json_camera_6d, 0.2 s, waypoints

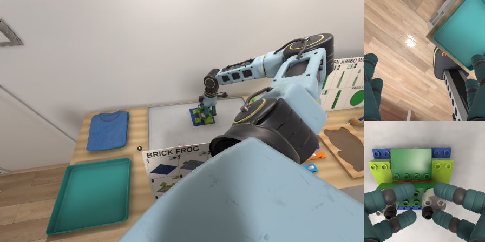R 135 -53 778, 0 57 82, 17 81 -56, 18, tips 19 -17 109, 19 17 109, -19 17 109, -19 -17 109. L -528 221 219, 0 57 82, 67 -61 43, 112, tips 19 66 131, 19 -66 131, -19 -66 131, -19 66 131. Base. Head -48 55. Camera 677, 0 -57 -82
{"right": {"position": [0.135, -0.053, 0.778], "rotation": [0.985, -0.140, 0.098, 0.171, 0.807, -0.565], "gripper": 0.018, "thumb": [0.019, -0.017, 0.109], "index": [0.019, 0.017, 0.109], "middle": [-0.019, 0.017, 0.109], "ring": [-0.019, -0.017, 0.109]}, "left": {"position": [-0.528, 0.221, 0.219], "rotation": [-0.743, -0.548, 0.385, 0.670, -0.608, 0.426], "gripper": 0.112, "thumb": [0.019, 0.066, 0.131], "index": [0.019, -0.066, 0.131], "middle": [-0.019, -0.066, 0.131], "ring": [-0.019, 0.066, 0.131]}, "base": [0.000, 0.000, 0.000], "head": [-0.837, 0.959]}

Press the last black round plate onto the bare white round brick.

{"right": {"position": [0.135, -0.064, 0.762], "rotation": [0.985, -0.144, 0.095, 0.173, 0.806, -0.566], "gripper": 0.018, "thumb": [0.019, -0.017, 0.109], "index": [0.019, 0.017, 0.109], "middle": [-0.019, 0.019, 0.109], "ring": [-0.019, -0.017, 0.109]}, "left": {"position": [-0.529, 0.222, 0.219], "rotation": [-0.743, -0.549, 0.384, 0.670, -0.609, 0.426], "gripper": 0.112, "thumb": [0.019, 0.066, 0.131], "index": [0.019, -0.066, 0.131], "middle": [-0.019, -0.066, 0.131], "ring": [-0.019, 0.066, 0.131]}, "base": [0.000, 0.000, 0.000], "head": [-0.832, 0.960]}
